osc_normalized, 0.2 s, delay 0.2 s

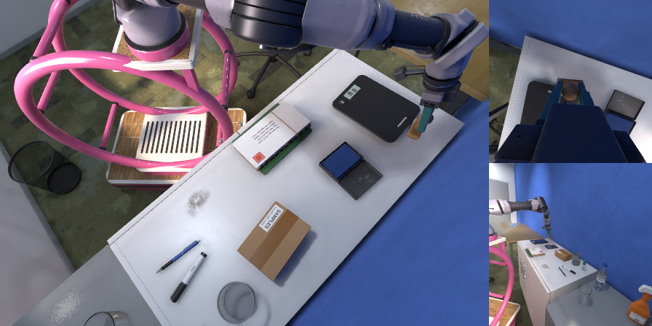R 949 -332 101, 22 -14 -97, -53 -85 0, 30. Camera 543 -743 746, -10 41 -91, 100 4 -9

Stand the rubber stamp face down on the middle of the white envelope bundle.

[-0.226, 0.002, 0.049, 0.001, 0.001, -0.035, 0.39]
